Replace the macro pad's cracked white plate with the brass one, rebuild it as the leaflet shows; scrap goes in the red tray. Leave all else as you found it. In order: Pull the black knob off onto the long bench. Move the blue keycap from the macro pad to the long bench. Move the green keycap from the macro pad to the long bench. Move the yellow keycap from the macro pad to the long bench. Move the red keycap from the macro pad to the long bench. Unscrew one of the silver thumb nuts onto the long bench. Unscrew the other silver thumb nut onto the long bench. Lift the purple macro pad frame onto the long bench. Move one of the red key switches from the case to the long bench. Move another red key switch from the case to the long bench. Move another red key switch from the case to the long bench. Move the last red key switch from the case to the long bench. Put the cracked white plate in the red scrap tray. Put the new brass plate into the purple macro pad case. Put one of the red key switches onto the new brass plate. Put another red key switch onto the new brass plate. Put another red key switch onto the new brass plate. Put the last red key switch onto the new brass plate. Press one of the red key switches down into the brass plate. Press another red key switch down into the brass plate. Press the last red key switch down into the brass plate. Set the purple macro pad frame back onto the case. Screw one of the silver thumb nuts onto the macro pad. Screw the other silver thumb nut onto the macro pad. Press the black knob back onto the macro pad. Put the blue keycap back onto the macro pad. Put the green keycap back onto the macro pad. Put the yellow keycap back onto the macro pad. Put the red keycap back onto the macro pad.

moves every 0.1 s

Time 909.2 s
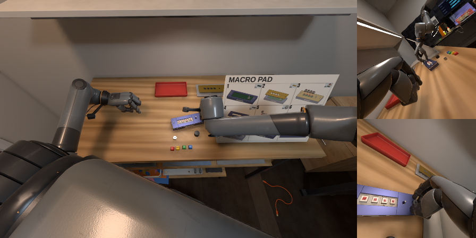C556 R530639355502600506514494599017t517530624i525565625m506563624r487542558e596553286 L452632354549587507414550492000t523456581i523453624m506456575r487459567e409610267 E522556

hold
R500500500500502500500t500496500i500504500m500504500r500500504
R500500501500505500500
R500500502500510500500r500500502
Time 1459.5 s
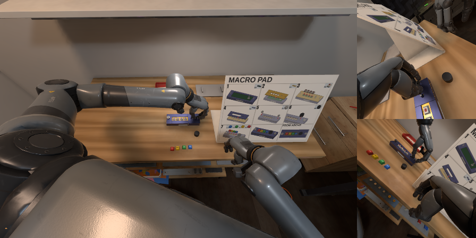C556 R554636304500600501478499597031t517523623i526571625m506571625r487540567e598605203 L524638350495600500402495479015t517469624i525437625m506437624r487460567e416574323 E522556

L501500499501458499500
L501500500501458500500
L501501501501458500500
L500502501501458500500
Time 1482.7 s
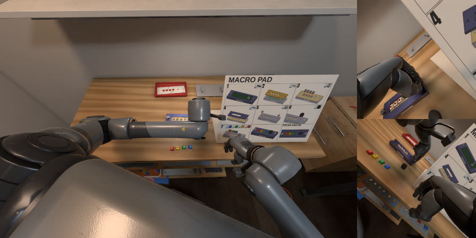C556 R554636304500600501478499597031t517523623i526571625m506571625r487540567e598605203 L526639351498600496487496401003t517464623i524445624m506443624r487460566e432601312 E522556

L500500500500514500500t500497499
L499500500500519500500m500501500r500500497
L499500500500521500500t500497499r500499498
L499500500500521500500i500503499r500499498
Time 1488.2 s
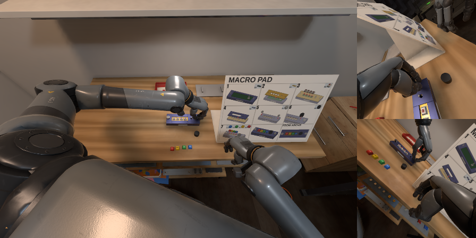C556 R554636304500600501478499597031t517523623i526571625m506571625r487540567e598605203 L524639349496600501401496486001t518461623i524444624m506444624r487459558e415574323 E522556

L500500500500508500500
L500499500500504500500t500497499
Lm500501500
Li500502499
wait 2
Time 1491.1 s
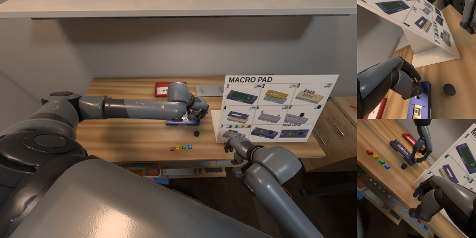C556 R554636304500600501478499597031t517523623i526571625m506571625r487540567e598605203 L525638349496600499413495452015t517469624i525438624m506438624r487460567e415582319 E522556

L501500500501452500500
L501501500501453500500
L501501500501454500500
L501501500501462501500e533523495
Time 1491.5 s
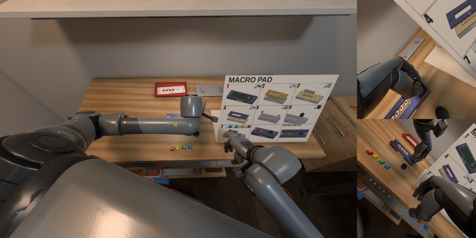C556 R554636304500600501478499597031t517523623i526571625m506571625r487540567e598605203 L526638350499600496471496404015t517469624i525438624m506438624r487460567e425597313 E522556

L501501500500472501500e527514498
L500501500500484501500
hold
hold
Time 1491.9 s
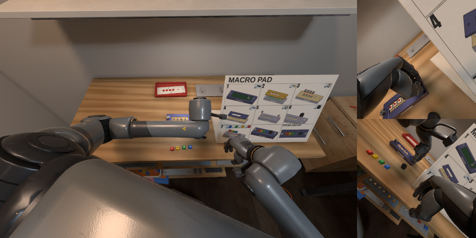C556 R554636304500600501478499597031t517523623i526571625m506571625r487540567e598605203 L526639351499600496490496401015t517469624i525438624m506438624r487460567e433601312 E522556

hold
hold
L499500501t500497500i500501501m500501501
Lt500494500i500504501m500504501
Li500505500
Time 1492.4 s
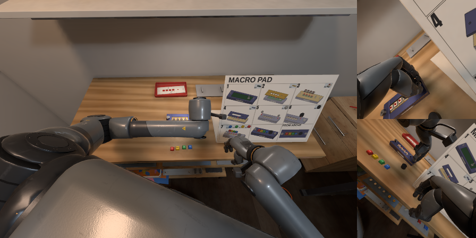C556 R554636304500600501478499597031t517523623i526571625m506571625r487540567e598605203 L526639351498600496490496401011t517467624i525439625m506440625r487460567e433601312 E522556

Lt500499500i499507500m500506500
Lt500497499i500503499m500502499
L500501500t501493497i500504498m500503498r500500499
Lt501488496i500505497m500504497r500500497
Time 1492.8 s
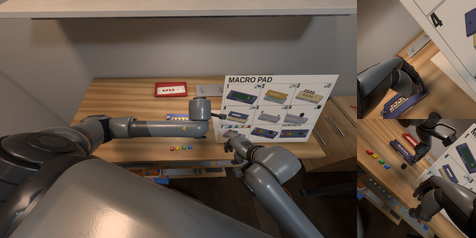C556 R554636303500600501478499597031t517523623i526571625m506571625r487540567e598605203 L526639351498600496490496401008t517466624i525441625m506441625r487460566e433601312 E522556

hold
Lr500500497
Lr500500497
Lt500492498r500500497
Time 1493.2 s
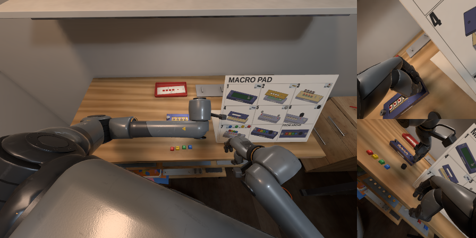C556 R554636304500600501478499597031t517523623i526571625m506571625r487540567e598605203 L526639351498600496490496401004t517463623i524442624m506443624r487460562e432601312 E522556

hold
L500501501r500500497
hold
Lt501493498r500499497
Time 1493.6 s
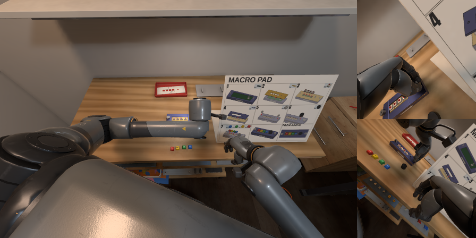C556 R554636304500600501478499597031t517523623i526571625m506571625r487540567e598605203 L526639351498600496490496401000t517461623i524445623m506444623r487460559e433601312 E522556

L499500500500501500500t501495499i500502500m500501500
L499500500500502500500
L499500500500503500500t500495499i500502500r500499499
L500501500500504500500t500495498
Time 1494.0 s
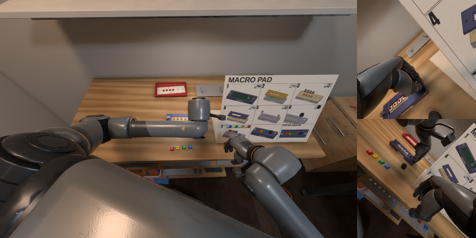C556 R554636304500600501478499597031t517523623i526571625m506571625r487540567e598605203 L526639351498600496486496401000t518460623i524445624m506444624r487459557e432601312 E522556

L500501500500504500500t500494498i500503499m500502499r500499499
L500501500500504500500r500499499
L500500501500510500500
L499501501500517500500
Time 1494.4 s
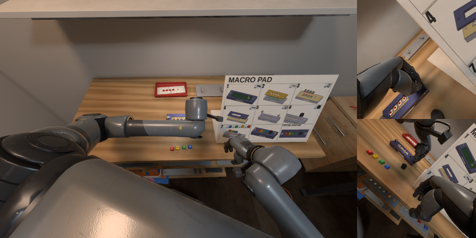C556 R554636304500600501478499597031t517523623i526571625m506571625r487540567e598605203 L526639351497600497475496403000t518459622i524446624m506444623r486457556e429600313 E522556

L499500500500521500500
L499500500500521500500
L500500500500521500500
L500500500500521500500
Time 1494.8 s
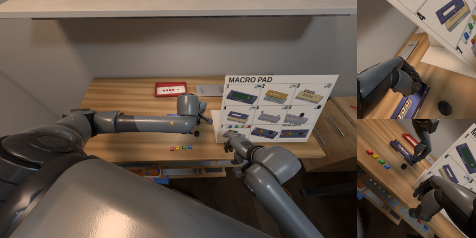C556 R554636304500600501478499597031t517523623i526571625m506571625r487540567e598605203 L526639350496600497450496414000t518459622i524445624m506444623r486457556e422595314 E522556

L500500500500522499500
L500500500500522499500
L501500500500521500500
L501500500499521500500t499497499
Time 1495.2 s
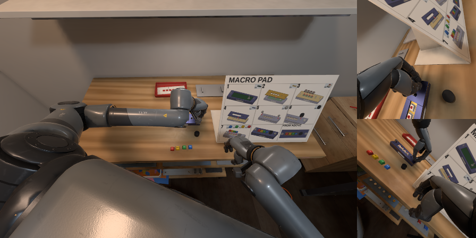C556 R554636304500600501478499597031t517523623i526571625m506571625r487540567e598605203 L525639349495600499423496436000t518459622i524444624m506445623r486457556e417588316 E522556

L501500500499521500500t499496499
R501500500 L501500500500521500500t500497499
L501499500500521499500t500497499i500504499m500501500r500500501
L500499499500521499500
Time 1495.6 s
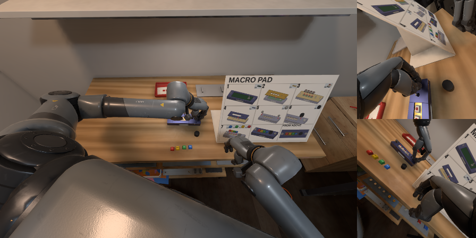C556 R554636303500600501478499597031t517523623i526571625m506571625r487540567e598605203 L525639349496600500407496463000t518459622i524444624m506446623r486457557e415581319 E522556

L500499500500521500500
R500500500 L500499500500521500500r500500501
L500499500500521500500
L500499501500521500500
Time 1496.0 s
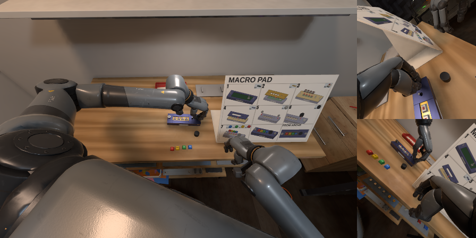C556 R554636304500600501478499597031t517523623i526571625m506571625r487540567e598605203 L524639349496600501400496494000t518459622i524443625m506446623r486457558e416574323 E522556

L499499500500517500500
L500499500500513500500
L500499500500507500500t500497499
Lt500497499
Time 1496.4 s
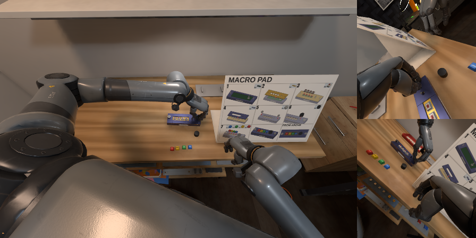C556 R554636304500600501478499597031t517523623i526571625m506571625r487540567e598605203 L524639349496600502401496510000t518458622i524443625m506446623r486457558e418571326 E522556

Li500505499r500500499
Lm500501500
Lt500497499
Lt499499500i500503499m500499500r500501501
Lt499506501i500498499m500495500r500502506
Lt499510501i501495499m500492501
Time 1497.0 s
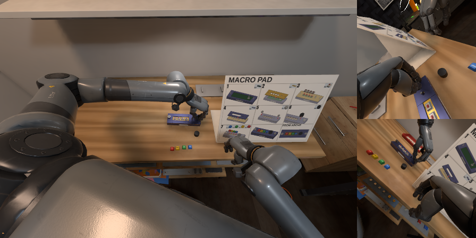C556 R554636304500600501478499597031t517523623i526571625m506571625r487540567e598605203 L523639349496600502401496509000t518460623i524442625m506445623r487458558e418571326 E522556

Lt499510501i501494499m500492501r500501506
Lm500493501r500500505
Li500496501
Lt500504501
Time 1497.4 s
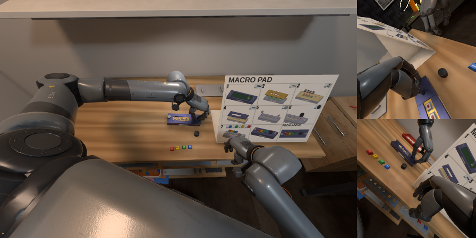C556 R554636304500600501478499597031t517523623i526571625m506571625r487540567e598605203 L524638349496600502401496509014t517467623i525436624m506436624r487459566e418571326 E522556

Li500501500m500501500
Lt500504501
hold
Lt500504501
Lt500505501
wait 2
Li500502500
L499501500500499500500t500505501
L501501499500493500500t500506501
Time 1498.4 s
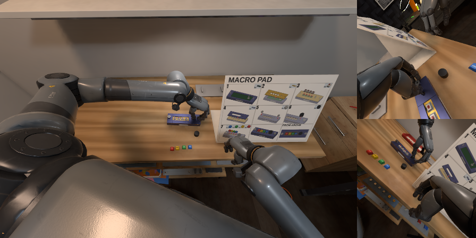C556 R554636304500600501478499597031t517523623i526571625m506571625r487540567e598605203 L524638349496600502401496509015t517468623i525437625m506437625r487459566e418571326 E522556

L503500498500484500500
L502500498500472500500
L501499499500462500500t500503500i500499500
L501499499500459499500i500499500
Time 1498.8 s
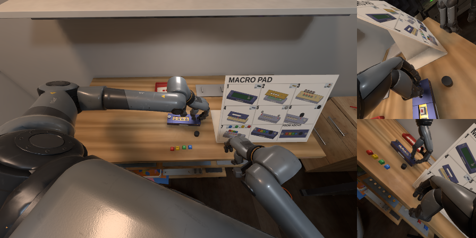C556 R554636304500600501478499597031t517523623i526571625m506571625r487540567e598605203 L525638349495600500404495472019t517473624i525438625m506437624r487459566e416577322 E522556

L502499499500459499500t500497499
L502500499501458500500
L502501500501458500500t500496500
L502501500501459500500
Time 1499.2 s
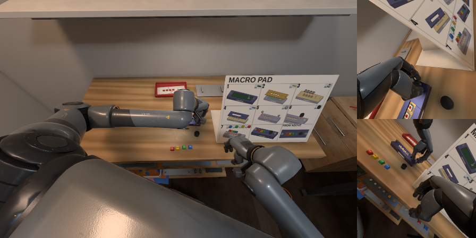C556 R554636304500600501478499597031t517523623i526571625m506571625r487540567e598605203 L527638349497600497438496422017t517471623i525437625m506437624r487459566e420591315 E522556

L501501500500460500500
L501501499500467501500
L500501500501476501500
L500500500501487501500
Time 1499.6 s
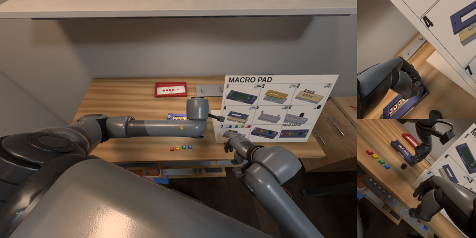C556 R554636304500600501478499597031t517523623i526571625m506571625r487540567e598605203 L528639350498600496481496402016t517469624i525437625m506437624r487459566e431601312 E522556

hold
hold
hold
hold
L499501500
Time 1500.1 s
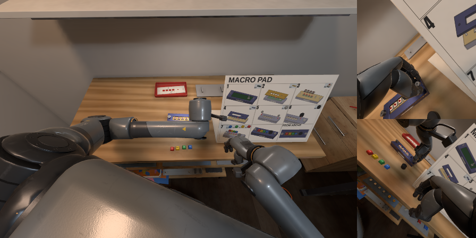C556 R554636304500600501478499597031t517523623i526571625m506571625r487540567e598605203 L528639350498600497485496401016t517469624i525437625m506437624r487459566e433601312 E522556

Lt500496500i500503500m500503500
Lt500494500i500505500m500505500
Lm500505500
Lt500494500i499506500m500505500
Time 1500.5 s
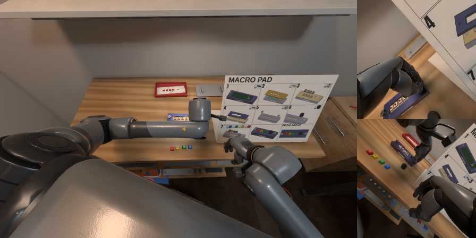C556 R554636304500600501478499597031t517523623i526571625m506571625r487540567e598605203 L527639350498600497485496401007t517465624i525441625m506441625r487459566e432601312 E522556

Lt500499500i500500499m500505500
Li500499500m500506500
Lt500496499i500502500m500501500
L500500501500505500500t500493498i500505500m500501499r500500499
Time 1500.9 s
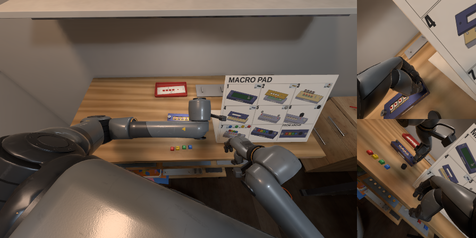C556 R554636304500600501478499597031t517523623i526571625m506571625r487540567e598605203 L527639350498600496484496401004t517464624i525441625m506445625r487459566e432601312 E522556

L501500500500510500500m500499499r500500497
L500500500500516500500m500501499
L499500500500521499500r500500497
L499500500500523499500r500500498
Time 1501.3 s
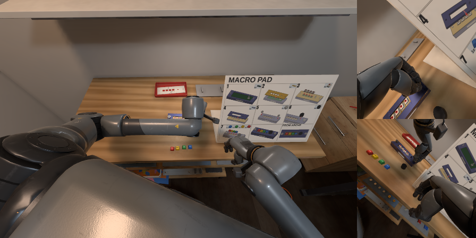C556 R554636304500600501478499597031t517523623i526571625m506571625r487540567e598605203 L527639350497600497459496409000t517462623i524444625m506445624r487459563e427598313 E522556

L500500500500524500500r500500498
L500500501500524500500t501495499i500504499
L500500501500523500500r500499498
L500500500500523500500t500494498i500504498
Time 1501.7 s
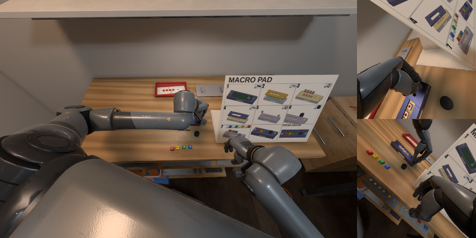C556 R554636304500600501478499597031t517523623i526571625m506571625r487540567e598605203 L527639349496600499434496425000t517461623i524444625m506445624r487459561e420592315 E522556

L500500500499524500500t500493498i500504498m500502499r500499498
L500500500499524500500r500500498
L500499500500523499500t500495498
L500499500500523499500t500494498r500500499
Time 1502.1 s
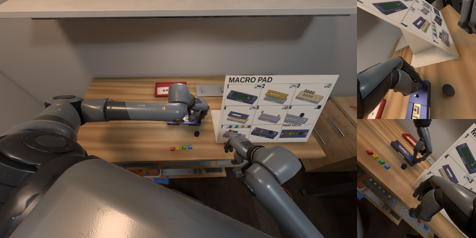C556 R554636304500600501478499597031t517523623i526571625m506571625r487540567e598605203 L526639349496600500410496456000t518460623i524445624m506445624r487458559e416584318 E522556

L500500500500524500500
L500500500500524500500t499496499
L500500500500523500500i500503499r500500501
L500499501500523500500
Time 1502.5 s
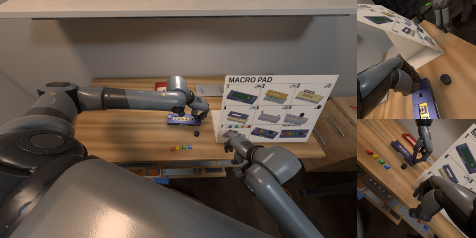C556 R554636304500600501478499597031t517523623i526571625m506571625r487540567e598605203 L525639348496600501401496486000t518460623i524444624m506446624r487458559e416576322 E522556

L500499501500522500500
L500499500500519500500t500495499
L500499500500514500500t500496499
L500499500500507500500
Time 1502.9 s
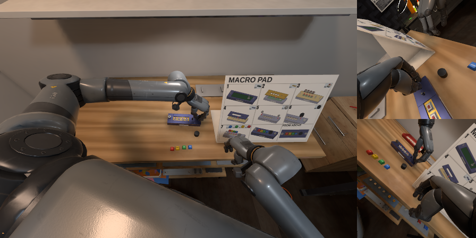C556 R554636303500600501478499597031t517523623i526571625m506571625r487540567e598605203 L524639348496600502401496514000t517460624i524443625m506446624r487458559e419572326 E522556

Lr500500501
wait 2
Lt500498499i500502499
Lt500501500i500501500r500500499
Li500499500m500499500
Lt500502500i500498500m500498500
Lt500503500i500498500m500496500r500500501
Lt500504500i500497500m500496500r500500501
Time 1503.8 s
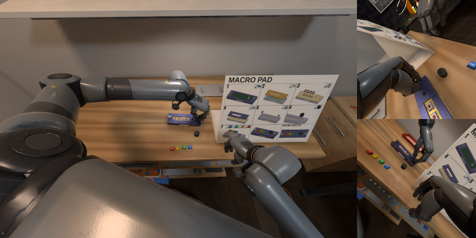C556 R554636303500600501478499597031t517523623i526571625m506571625r487540567e598605203 L524639348496600502401496515003t517462624i525440625m506445624r487458560e419571326 E522556

Lt500507500i501494499m500492500r500501503
L500500499i500496499m500492500r500501504
Li500498500m500493501r500501505
Li500501500m500498501
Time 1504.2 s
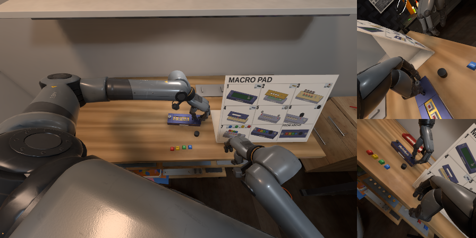C556 R554636304500600501478499597031t517523623i526571625m506571625r487540567e598605203 L524638348496600502401496515016t517468624i525436624m506436624r487459564e419571326 E522556

Lm500501500r500500503
Lm500503500
Lt499501500m500502500
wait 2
Lt500502500
hold
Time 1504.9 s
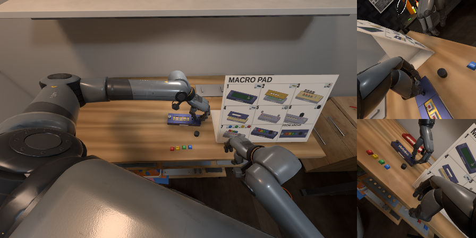C556 R554636304500600501478499597031t517523623i526571625m506571625r487540567e598605203 L524639348496600502401496515015t517468623i525437624m506438625r487459567e419571326 E522556

L501500500500496500500
L502499499500489500500t500502501
L502499498500479500500m500499500
L502500499500469500500t500500501
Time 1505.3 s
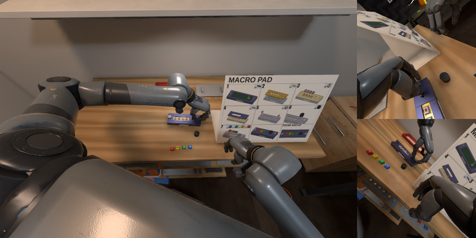C556 R554636304500600501478499597031t517523623i526571625m506571625r487540567e598605203 L525638348495600501400495492017t517471624i525437624m506437625r487459567e417573325 E522556

L501500499500463500500t500499500
L501499499500461499500
L501500500501461499500
L501500501501461500500
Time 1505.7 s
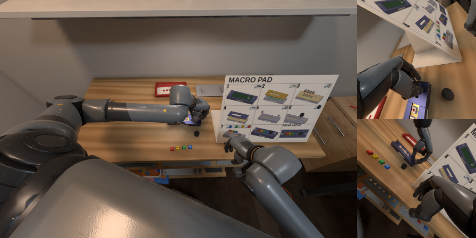C556 R554636304500600501478499597031t517523623i526571625m506571625r487540567e598605203 L527638348496600498420496440016t517469624i525437624m506437625r487459567e417584318 E522556

L501500500501462500500
L501501500501462500500
L501501500501465501500
L500501500500473501500
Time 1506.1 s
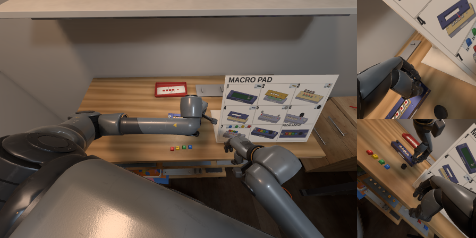C556 R554636304500600501478499597031t517523623i526571625m506571625r487540567e598605203 L528638349498600497461496408016t517469624i525437624m506437625r487459567e425597313 E522556

L500501500500483501500
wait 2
L500500500500500500500
hold
L500501500
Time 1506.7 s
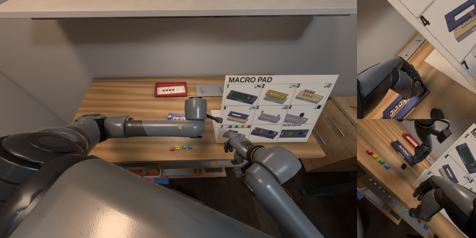C556 R554636304500600501478499597031t517523623i526571625m506571625r487540567e598605203 L528639350498600497471496404016t517469624i525437624m506437625r487459567e429600312 E522556

hold
L500501501
hold
hold
L500501500
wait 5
Lt500496500i500502500m500503500
Lt500494500i500504500m500505500
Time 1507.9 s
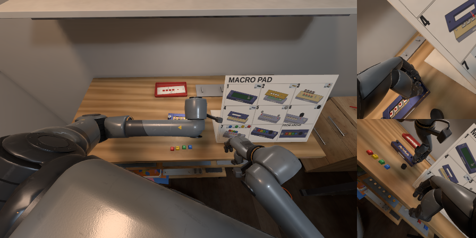C556 R554636304500600501478499597031t517523623i526571625m506571625r487540567e598605203 L528639350497600496471496404015t517469624i525437624m506437625r487459567e429600312 E522556

L500501500i500504500m500505500
Lt500494500i500504500m500505500
Lt500494500i500505500m500506500
L501501500500504500500t500494500m500506500
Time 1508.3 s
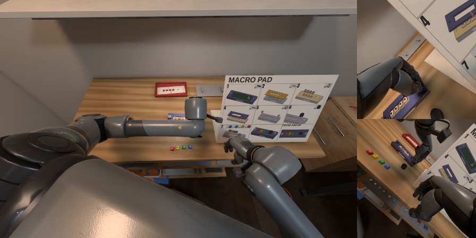C556 R554636304500600501478499597031t517523623i526571625m506571625r487540567e598605203 L528639350497600496471496404006t517464624i525441625m506442625r487459567e429600312 E522556

L501501500500507500500t500499500i500501500m500506500
L500501500500508500500t500493498i500503499m500502499r500500499
L500502500500507500500t501488496i499506498m500504497r500500497
L501502500500507500500t501487496i499508498m500504497
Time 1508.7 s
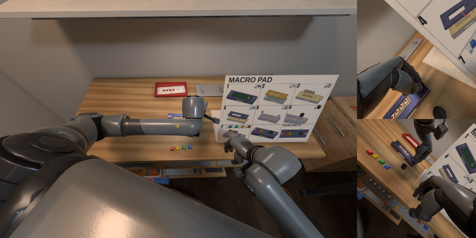C556 R554636304500600501478499597031t517523623i526571625m506571625r487540567e598605203 L528639350497600497462496407001t517462624i525441625m506447625r487459566e427598313 E522556

L501501500500506500500r500500497
L501501501500506500500t499493498i500505499m500503499r500500497
L500501501500507500500
L500501501501512500500r500500497
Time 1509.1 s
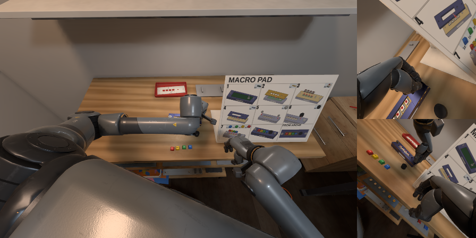C556 R554636304500600501478499597031t517523623i526571625m506571625r487540567e598605203 L528639349497600497452495412000t519459624i524443625m506447625r487459562e425597313 E522556

L500502502501516500500t498492497r500500497
L500502502500518500500i499507497m500503498
L500502502500519500500t499493497i499508497r500499498
L499502502500519500500t500494498r500499498
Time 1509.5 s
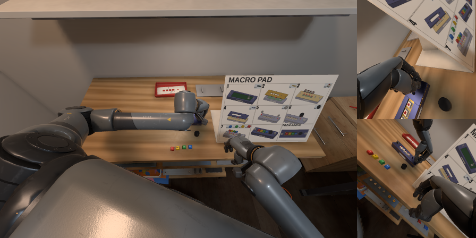C556 R554636304500600501478499597031t517523623i526571625m506571625r487540567e598605203 L528639349496600498432496427000t517456623i524443625m506456619r487459559e420592315 E522556

L499502501500519500500m500494504e491483508
L500502501500519500500m500493505r500499498e493482509
L500502501500519500500
L500502501500519500500
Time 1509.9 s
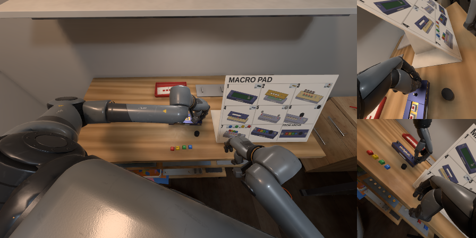C556 R554636304500600501478499597031t517523623i526571625m506571625r487540567e598605203 L527639349496600500414497449000t518455623i524443625m506457619r486458557e417585318 E522556

L500502501500519500500
L501502501499519500500
L501502501499518500500m500494504
L501502501500515500500
